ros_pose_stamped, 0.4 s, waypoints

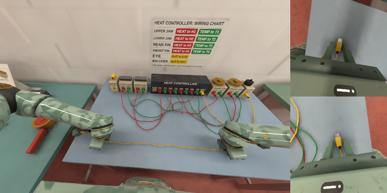R 294 -389 16, 0 -43 -91, -100 1 0, 30. L 299 254 16, 2 41 -91, 100 -1 2, 30. Base. Camera 141 5 536, 68 4 -73, 6 -100 0
right_pose: {position: {x: 0.2942, y: -0.3894, z: 0.0162}, orientation: {x: 0.686, y: -0.694, z: 0.154, w: 0.154}}
right_gripper: {position: 0.0302}
left_pose: {position: {x: 0.2986, y: 0.2539, z: 0.0160}, orientation: {x: -0.693, y: -0.691, z: -0.153, w: 0.141}}
left_gripper: {position: 0.0305}
base: {forward: 0.0000, left: 0.0000, turn_left: 0.000}

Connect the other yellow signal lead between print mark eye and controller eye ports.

right_pose: {position: {x: 0.2949, y: -0.3889, z: 0.0170}, orientation: {x: 0.687, y: -0.694, z: 0.154, w: 0.153}}
right_gripper: {position: 0.0002}
left_pose: {position: {x: 0.2992, y: 0.2540, z: 0.0173}, orientation: {x: -0.693, y: -0.691, z: -0.153, w: 0.141}}
left_gripper: {position: 0.0005}
base: {forward: 0.0001, left: 0.0000, turn_left: 0.000}
